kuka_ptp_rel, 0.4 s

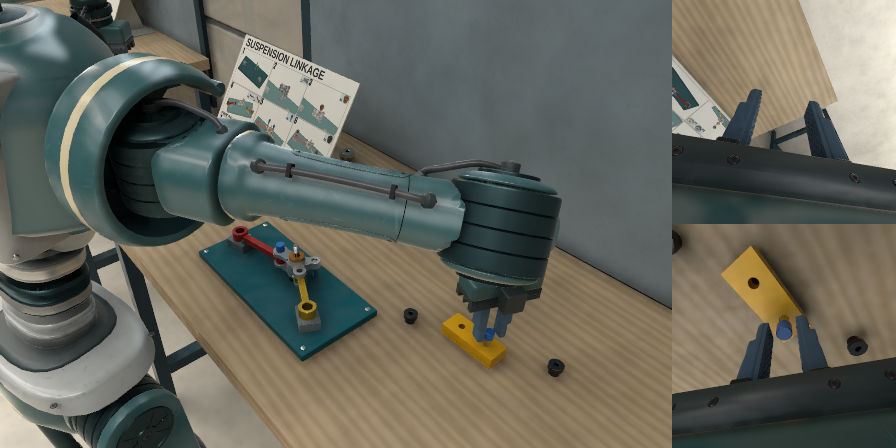R joints 92 75 -124 92 -91 58 -35, 394 -469 53, 0 0 -100, 79 -61 0, 25. L joints 83 79 -70 129 97 -101 86, 329 313 278, 0 0 -100, -57 82 0, 46. Torso joints 504. Base. Camera -222 -638 687, 65 49 -59, 60 -80 -1

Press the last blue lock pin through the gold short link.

R: PTP_REL {A1 -0.07, A2 -0.04, A3 -0.01, A4 -0.04, A5 0.00, A6 -0.08, A7 0.00}
R: GRIP(1.2)
